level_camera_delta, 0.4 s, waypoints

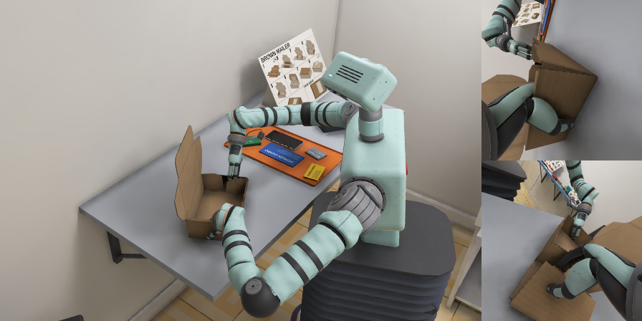R -14 1048 1351, -2 99 -10, -26 -10 -96, 33, tips 12 17 104, 17 62 106, 4 62 105. L -90 1081 1107, -49 87 5, -9 1 -100, 4, tips 11 -24 104, 15 -40 105, 3 -42 104. Base. Camera 1098, 0 59 81, 100 0 0

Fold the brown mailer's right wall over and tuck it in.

R496494511496500501496t500504500i500500500m500500500 L499503500500500501496t500480494i502510496m501505497 B500500500
